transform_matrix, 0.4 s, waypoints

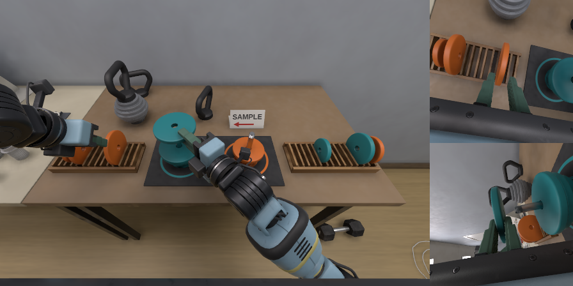R 498 77 936, 74 67 -2, -1 -2 -100, 13. L 491 305 919, 50 -1 -87, -1 -100 1, 24. Base. Head 0 50. Camera 210 0 1252, 64 0 -77, 0 -100 0
right matrix: 0.674 -0.009 0.739 0.498 -0.739 -0.018 0.673 0.077 0.007 -1.000 -0.019 0.936; gripper: 0.013
left matrix: 0.866 -0.007 0.500 0.491 -0.001 -1.000 -0.013 0.305 0.500 0.011 -0.866 0.919; gripper: 0.024
base: 0.000 0.000 0.000
head: 0.001 0.871

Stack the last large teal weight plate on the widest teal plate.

right matrix: 0.676 0.006 0.737 0.496 -0.737 -0.008 0.676 0.080 0.010 -1.000 -0.001 0.928; gripper: 0.000
left matrix: 0.866 -0.007 0.500 0.491 -0.005 -1.000 -0.005 0.305 0.500 0.002 -0.866 0.919
